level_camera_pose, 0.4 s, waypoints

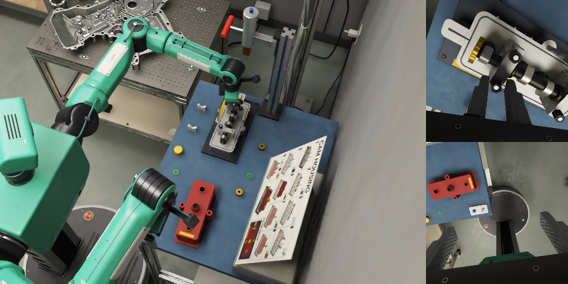R -117 1148 398, 0 100 0, -34 0 -94, 110. L 78 1566 1021, 0 100 0, -2 0 -100, 21. Base. Camera 1672, 1 88 48, 100 -1 0
R471787349500600500466500406110 L520892505500600500498500400021 B500500500

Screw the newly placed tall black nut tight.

L520892505500600499573499432021
